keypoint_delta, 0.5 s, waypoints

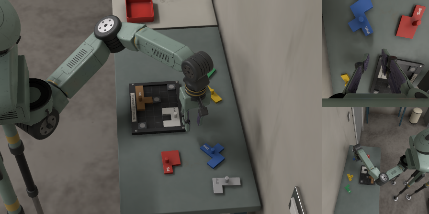R 103 1293 1079, 0 100 0, -96 0 -29, 32. Base. Camera 2262, 0 75 66, 100 0 0

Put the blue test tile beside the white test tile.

R559515423502500497501500502 B500500500
